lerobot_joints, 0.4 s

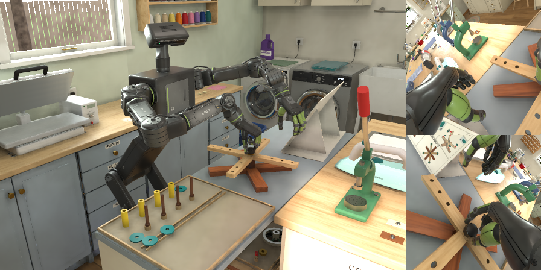R joints 81 35 -76 108 61 -73 43, 506 -53 99, 0 0 -100, 87 50 0, 8, tips -4 30 124, 34 63 126, 6 44 70, -10 40 63, -21 40 57. L joints 103 31 -96 85 78 -61 39, 601 92 154, 0 0 -100, -94 35 0, 65, tips 15 -7 125, 21 -86 125, 4 -86 126, -12 -87 122, -27 -89 109. Torso joints 400. Base. Camera 1088 -1209 663, -54 76 -36, 82 57 -2
{"right_j1.pos": 81.2, "right_j2.pos": 34.7, "right_j3.pos": -75.6, "right_j4.pos": 107.5, "right_j5.pos": 61.1, "right_j6.pos": -73.4, "right_j7.pos": 43.0, "right_grip.pos": 9, "right_thumb_x.pos": -4.0, "right_thumb_y.pos": 30.2, "right_thumb_z.pos": 124.4, "right_index_x.pos": 33.7, "right_index_y.pos": 63.3, "right_index_z.pos": 125.6, "right_middle_x.pos": 6.1, "right_middle_y.pos": 43.5, "right_middle_z.pos": 69.8, "right_ring_x.pos": -9.5, "right_ring_y.pos": 40.4, "right_ring_z.pos": 63.1, "right_little_x.pos": -20.8, "right_little_y.pos": 40.2, "right_little_z.pos": 56.9, "left_j1.pos": 102.9, "left_j2.pos": 31.2, "left_j3.pos": -96.0, "left_j4.pos": 85.3, "left_j5.pos": 78.5, "left_j6.pos": -61.3, "left_j7.pos": 38.9, "left_grip.pos": 67, "left_thumb_x.pos": 15.2, "left_thumb_y.pos": -6.7, "left_thumb_z.pos": 124.6, "left_index_x.pos": 21.2, "left_index_y.pos": -86.4, "left_index_z.pos": 125.5, "left_middle_x.pos": 4.1, "left_middle_y.pos": -86.2, "left_middle_z.pos": 125.5, "left_ring_x.pos": -12.4, "left_ring_y.pos": -86.6, "left_ring_z.pos": 121.6, "left_little_x.pos": -27.4, "left_little_y.pos": -89.1, "left_little_z.pos": 109.2, "t1.pos": 400.1, "forward.pos": 0.0, "left.pos": 0.0, "turn_left.pos": 0.0}

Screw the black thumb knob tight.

{"right_j1.pos": 81.2, "right_j2.pos": 34.7, "right_j3.pos": -75.6, "right_j4.pos": 107.5, "right_j5.pos": 61.1, "right_j6.pos": -73.4, "right_j7.pos": 43.0, "right_grip.pos": 0, "right_thumb_x.pos": 7.1, "right_thumb_y.pos": 37.2, "right_thumb_z.pos": 124.8, "right_index_x.pos": 26.5, "right_index_y.pos": 54.9, "right_index_z.pos": 123.7, "right_middle_x.pos": 6.1, "right_middle_y.pos": 43.5, "right_middle_z.pos": 69.4, "right_ring_x.pos": -9.6, "right_ring_y.pos": 40.4, "right_ring_z.pos": 62.7, "right_little_x.pos": -20.6, "right_little_y.pos": 40.2, "right_little_z.pos": 57.0, "left_j1.pos": 102.9, "left_j2.pos": 31.2, "left_j3.pos": -96.0, "left_j4.pos": 85.3, "left_j5.pos": 78.5, "left_j6.pos": -61.3, "left_j7.pos": 38.9, "left_grip.pos": 68, "left_thumb_x.pos": 15.3, "left_thumb_y.pos": -6.2, "left_thumb_z.pos": 124.7, "left_index_x.pos": 21.2, "left_index_y.pos": -86.9, "left_index_z.pos": 125.6, "left_middle_x.pos": 4.2, "left_middle_y.pos": -86.8, "left_middle_z.pos": 124.9, "left_ring_x.pos": -12.4, "left_ring_y.pos": -86.8, "left_ring_z.pos": 121.6, "left_little_x.pos": -28.0, "left_little_y.pos": -89.6, "left_little_z.pos": 108.9, "t1.pos": 400.2, "forward.pos": 0.0, "left.pos": 0.0, "turn_left.pos": 0.0}
